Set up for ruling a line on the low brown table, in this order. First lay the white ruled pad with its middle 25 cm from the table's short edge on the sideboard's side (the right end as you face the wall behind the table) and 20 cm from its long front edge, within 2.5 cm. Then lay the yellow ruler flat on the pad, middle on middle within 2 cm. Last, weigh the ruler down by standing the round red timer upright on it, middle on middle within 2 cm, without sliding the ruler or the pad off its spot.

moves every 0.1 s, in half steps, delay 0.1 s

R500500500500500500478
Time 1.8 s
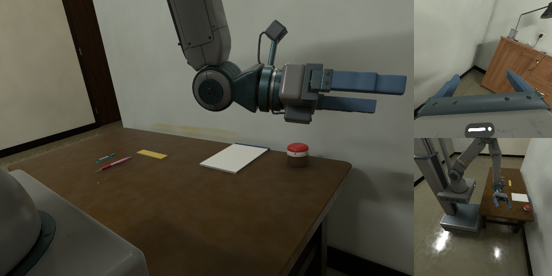C518 R559523333591515461470459414110e487429344

R495506515499496503500
R487514536501490509500
R476524564501482516500
R467534587501476521500
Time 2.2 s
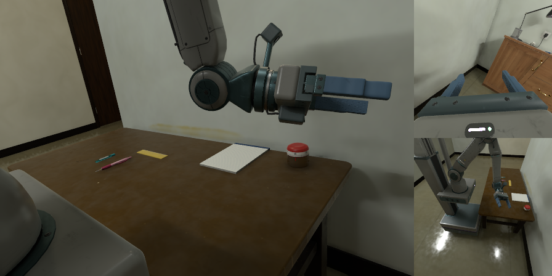C518 R556525340592521468479457412088e485428345

R462540601500472523500
R459542605501470525500
R458540606501468525500
R458540606501468525500
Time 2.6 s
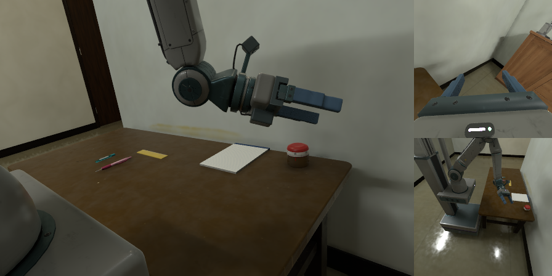C518 R548534362592537488505456410088e481428348

R458542606501470525500
R458542606501470525500
R455542606501470525500
R454540604501468525500
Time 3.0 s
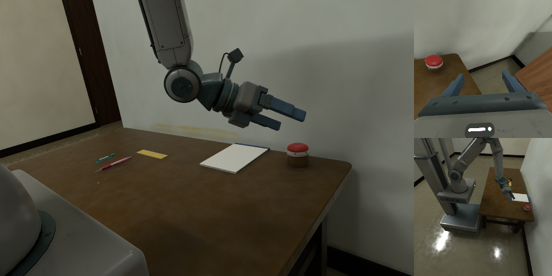C518 R539543384585553507532460414088e479430351

R455540606501468525500e510514508
R454540604501470525500
R454540604502470527500
R452538605502468527500
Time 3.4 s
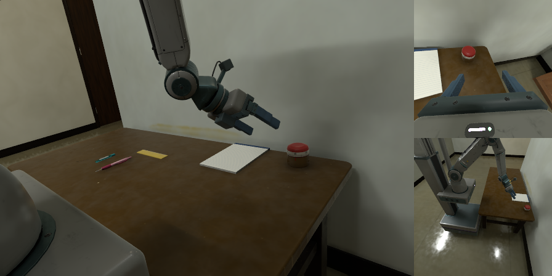C518 R529552406570567525557469424088e481433354

R454538604501468525500
R453540602501470525500
R453540602501470525500
R454540601501470525500
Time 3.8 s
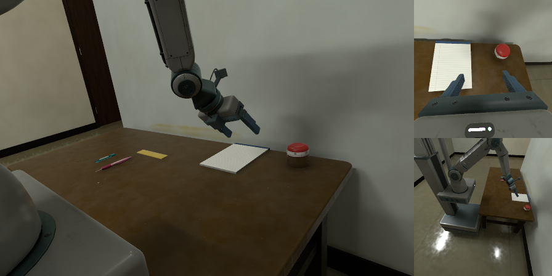C518 R519560428549578539577482438088e482440359

R462546591501470525500
R477554580503472524500
R490552560503476520500
R496544540501482513500
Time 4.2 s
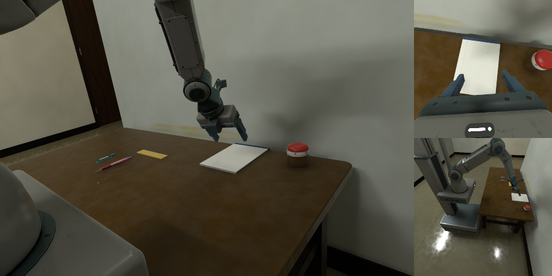C518 R513571445527584547589496455088e484452366

R501526521501490509500
R504510510
R504500502
hold
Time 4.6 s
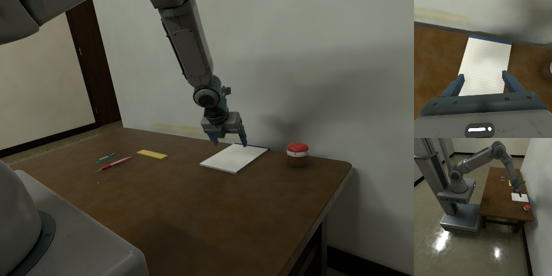C518 R513574448522584549591500459088e483455368

hold
R504512507
R513530520
R516546530e425558558
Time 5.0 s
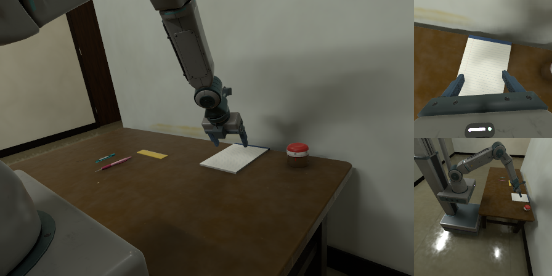C518 R515577450522584549591500459088e481458371

R514550538e421570558
R512542535
R512534519
R504520510
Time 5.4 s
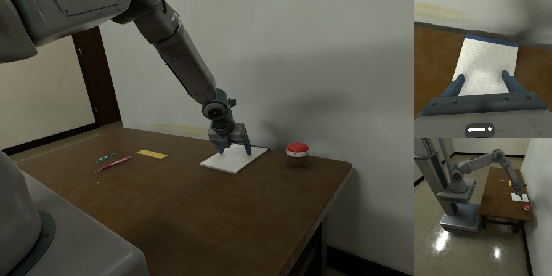C518 R518586456522584549591500459088e470471380

R500510504
hold
hold
R496512486
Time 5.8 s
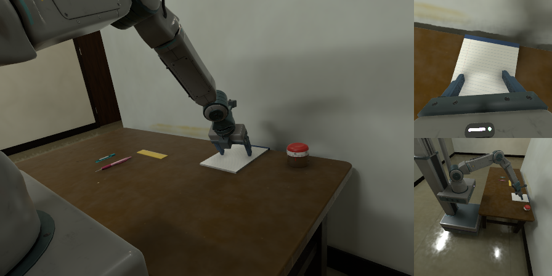C518 R518586456522584549591500459088e470471380

R487514468498498501500e528480485
R477516448495498503500
R469516439
R467516431
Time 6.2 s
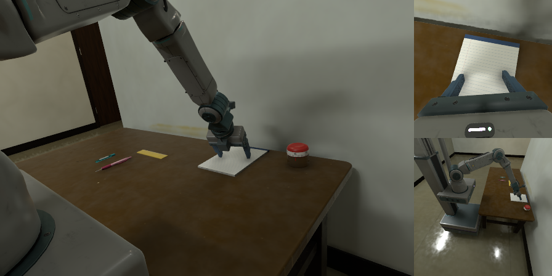C518 R514586449521584549592500460088e467467379

R467516428494502501500
R468516426
R469516423
R467516424492500503500
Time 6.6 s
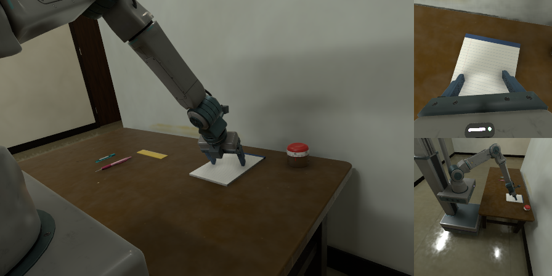C518 R508586435522585549591500459088e452464381

R468516426
R470516425492500503500
R467516424
R467516424493500504500
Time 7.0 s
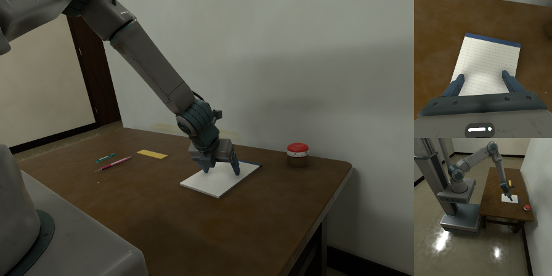C518 R502586421521586547591500459088e444462381

R467516424492500503500
R467518424492500503500
R467518424
R467518424493500504500
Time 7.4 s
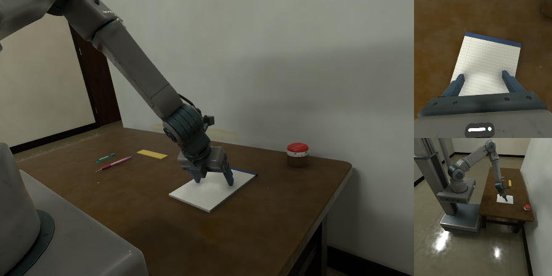C518 R496586407521586546591500459088e437461380

R467518424490500504500
R467518424
R467518424493500504500
R470518432493500504500
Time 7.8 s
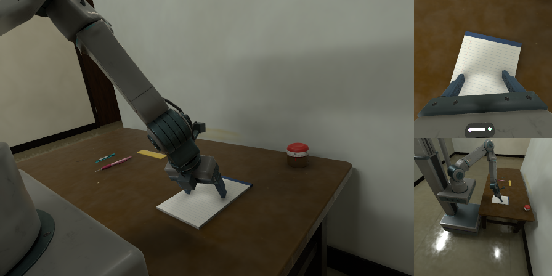C518 R490586393520587545591500459088e432461380

R476518446
R483518466
R490516480
hold
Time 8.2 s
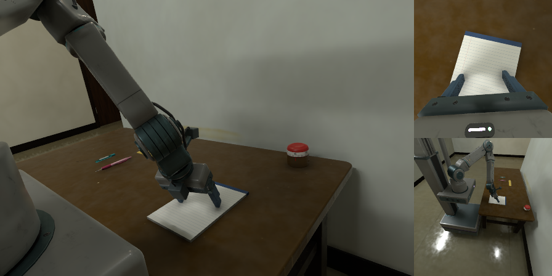C518 R487586387520588544591500460088e430462380

hold
R493494493495498503500
R490472499495492503476
R485444526499482503500
R477434547504472502500
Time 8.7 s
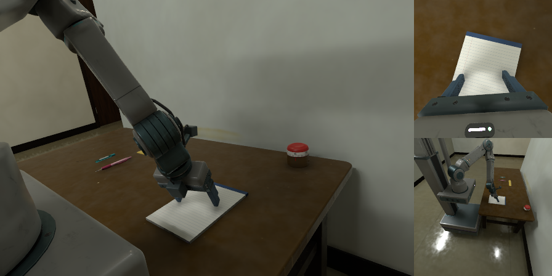C518 R486582387517589543593500463068e430454377

R469450571506466501500
R460474588506464501500
R457490597506466501500
R458496599506468501500
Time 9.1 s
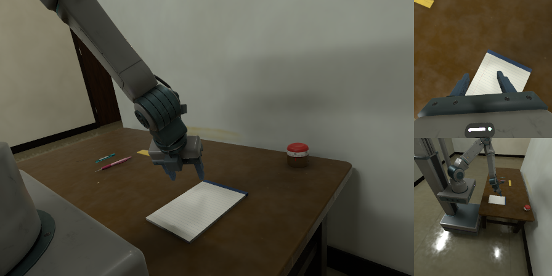C518 R479573403505587549599502487064e430447373

R456500600506468501500
R456500600506468501500
R456498600507468503500
R457498597507468503500
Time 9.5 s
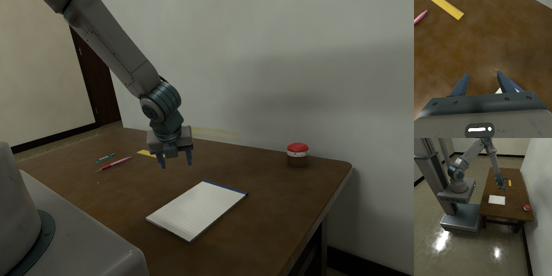C518 R470573424492585552599503511064e432449374

R457500597506468501500
R457500597506468501500e504536518
R457498597506468501500e503542520
R457498597506470501500e506548522
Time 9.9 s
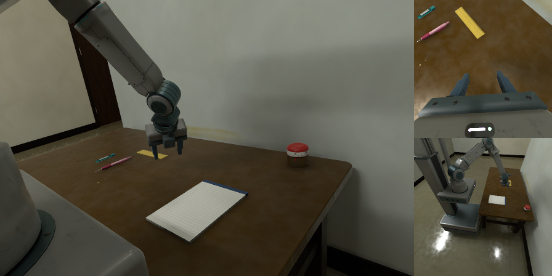C518 R460573445479583551594503534064e433456378

R457498597508470502500e509554523
R458500596508468502500
R458500596507468503500
R456502596506468501500
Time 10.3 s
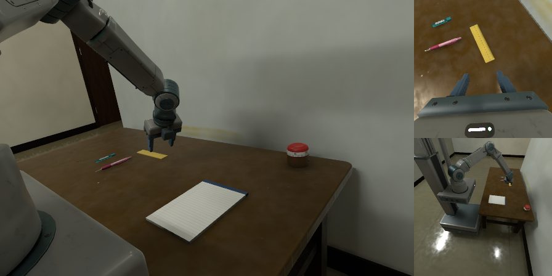C518 R451573466466581548584502555064e436469383

R455514587506468501500
R455528572507470503500
R467532549507478503500
R476528526506486501500
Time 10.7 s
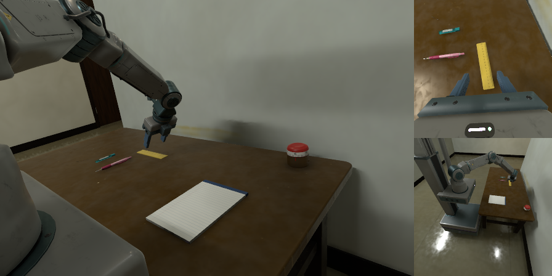C518 R442577483455579542569501572064e441489387

R488514512503492501500
R496506505
hold
hold
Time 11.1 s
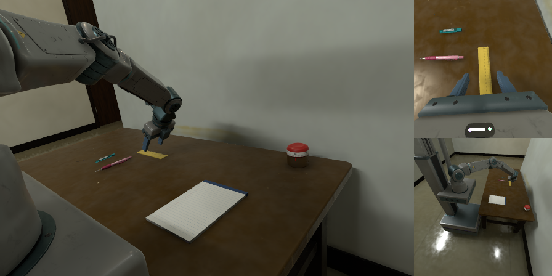C518 R440579485453578541565500576064e443494387

R494510509503502501500
R487522517504502502500
R484532519503500505500
R484534519503500505500
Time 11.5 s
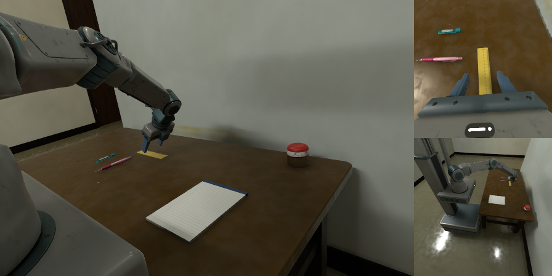C518 R438582487452577542566500575064e444501387

R486528516
R490520511
R496510505
hold
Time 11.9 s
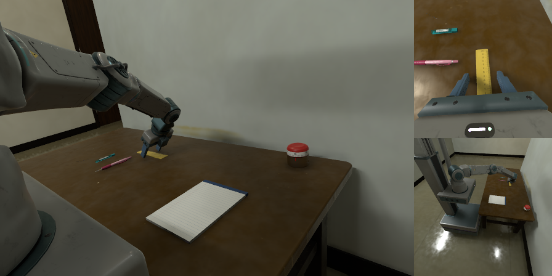C518 R435587490451576543566500575064e447509386

hold
R500506500500502500460
R500506500500502500460
R500506500500500500460
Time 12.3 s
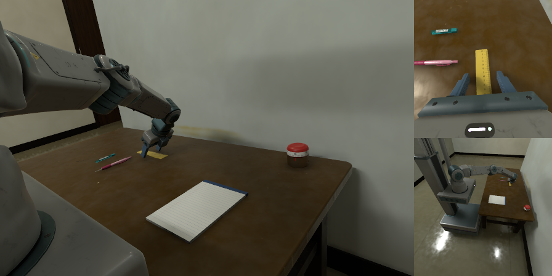C518 R436587490451575543566500575036e447509386

R497506499500500500490
R499506498499500498490
R499506498499500498490
hold
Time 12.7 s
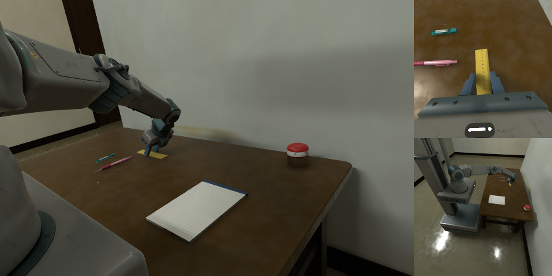C518 R436587490451576543566500575033e447509386

R499506498500500500500
hold
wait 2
R501482497500504500500
R505460490500510500500
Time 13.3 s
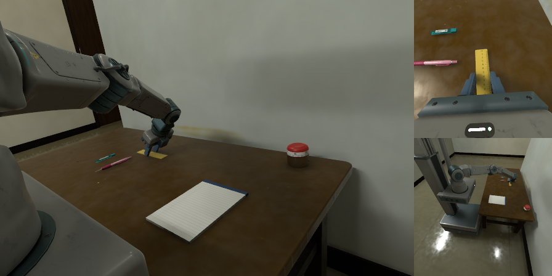C518 R436587490451575544567500574033e446507386

R515448474500516500500
R525458454499522498500
R531470443499524498500
R531482441499522498500
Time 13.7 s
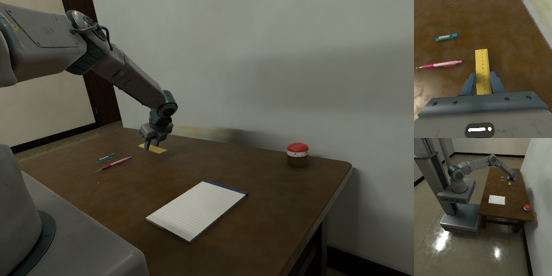C518 R440577482458575551577500563033e438482386

R527496448498518501500
R515500472498510501500
hold
R500500500
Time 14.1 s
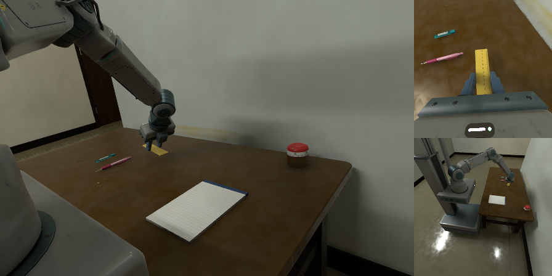C518 R444577475463576554582500557033e437475384

hold
R503498493500502500500
R512498478500510500500
R523498457500518500500
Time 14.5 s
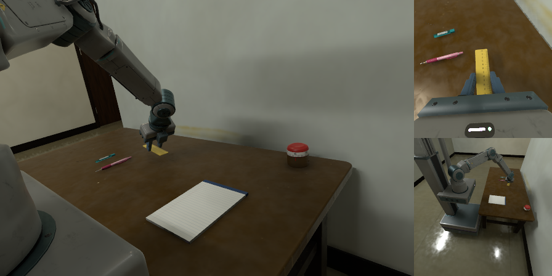C518 R445577473464576555584500554033e437472384

R533500435500528500500e486450485
R539500422500534500500e480448482
R542500415500536500500e478454483
R545502413500536500500e476464484
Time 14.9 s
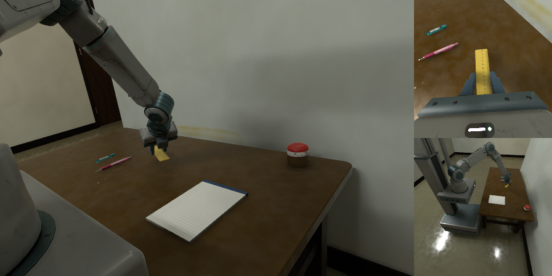C518 R453577458478575562594500534033e433462380

R545502413500536500500
R545502413497536499500
R545498413497536499500
R544500412500538500500
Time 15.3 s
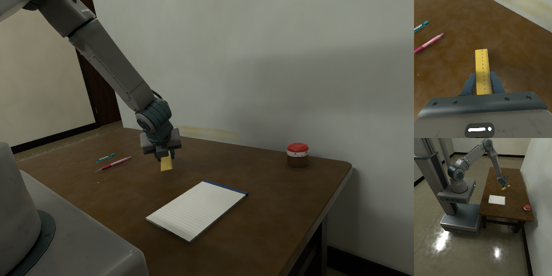C518 R462577440495576565600500508033e428456377

R545500413500538500500
R545502413500536500500
R544502412500536500500
R543502410500538500500
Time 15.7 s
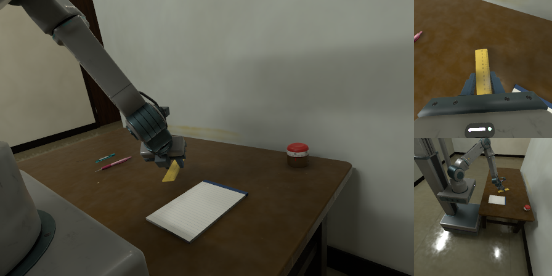C518 R472577421512575564598500481033e423455376

R546500411499538498500
R546502411499536498500
R543502410500536500500
R542504413500538500500
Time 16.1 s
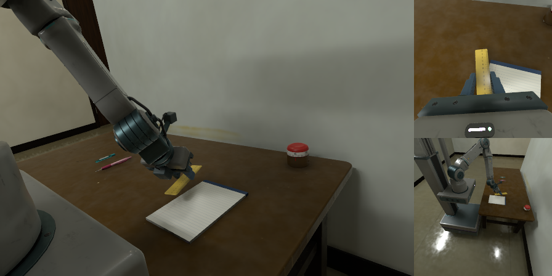C518 R481577402529575559589500455033e420457376

R539510422500536500500
R531520436498532501500
R521530459498526501500
R512532478500520500500
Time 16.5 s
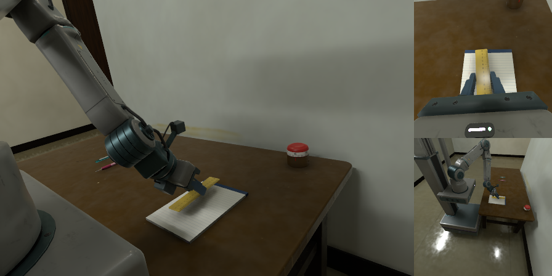C518 R488581388542576550577500436033e420462378

R505528492
R501520497
R498510501500500500500
hold
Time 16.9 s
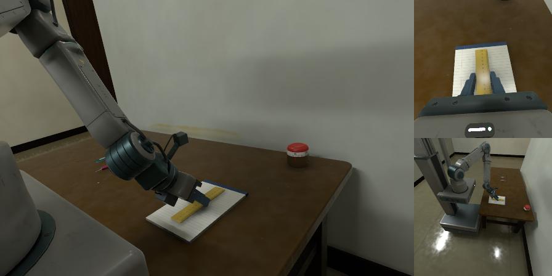C518 R488585387544575548574500432033e419467379

hold
hold
R500500500500500500521
hold
hold
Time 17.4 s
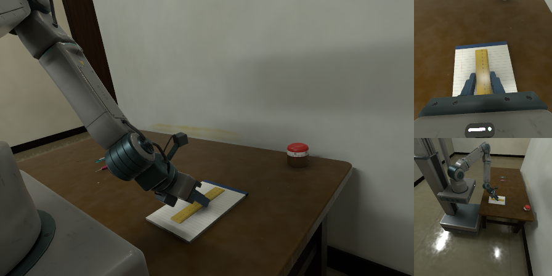C518 R488585387544575548574500432052e419467379

hold
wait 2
R503476501
R508450502498500501540e516438481
R523426511497500502540e538406470
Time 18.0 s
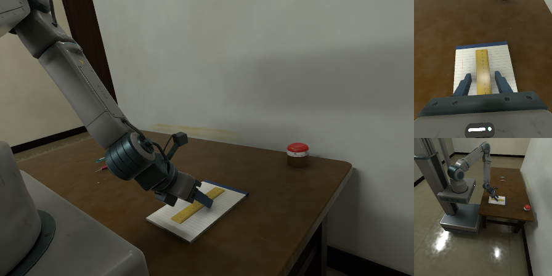C518 R489582387544576548574500432054e420461377

R540420520495498503535
R562432532494498506500
R584454540494498506500
R597476546495500503500
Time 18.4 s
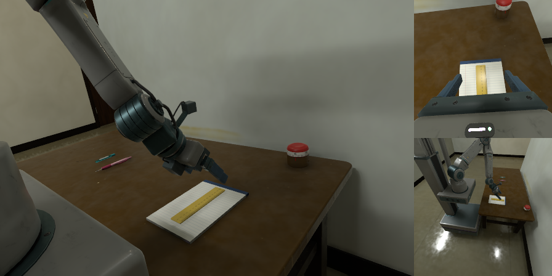C518 R498567392541579546574500433099e435443371

R599490547495500503500
R599498547496498505500
R599498547496498505500
R598500548
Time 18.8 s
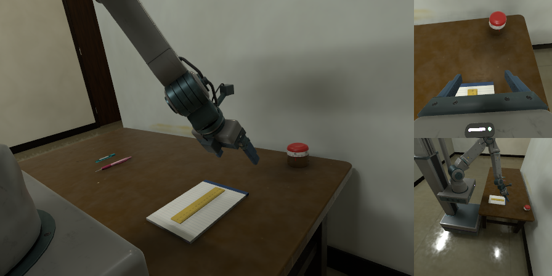C518 R519566402538582543575500434099e456442369

R598500548498500504500
R599500547496500505500
R599498547496498505500
R592508546495498503500
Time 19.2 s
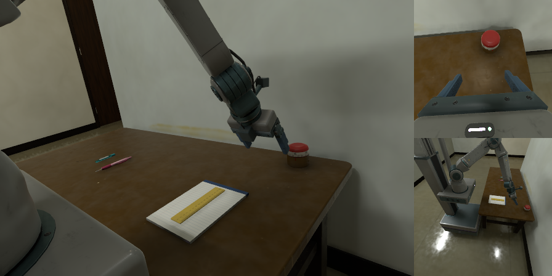C518 R540566412536584541575500434099e481444363

R583516543497500502500
R559522534499500503500
R533524522
R512518512
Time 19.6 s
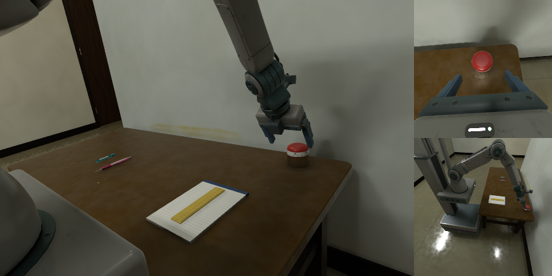C518 R555569420534586539575500434099e503452352

hold
hold
hold
R498500501498500501500
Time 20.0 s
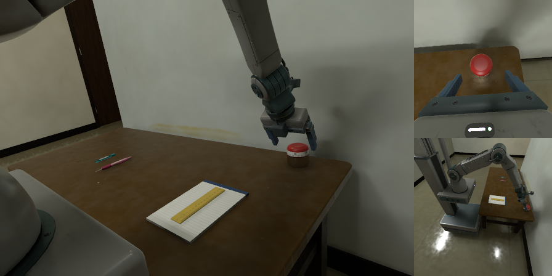C518 R556571421534586539576500435099e504453352

hold
R503512505
R508532514
R516550523
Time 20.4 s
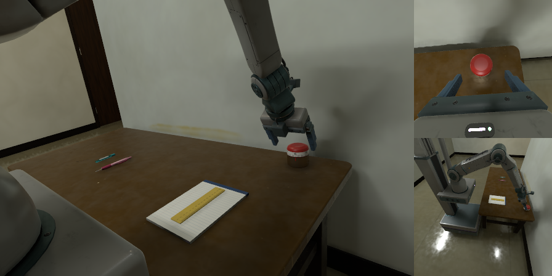C518 R556573422533586539576500435099e506457352

R521558527
R520554525e513564518
R516542518e508550514
R510524513e504530507
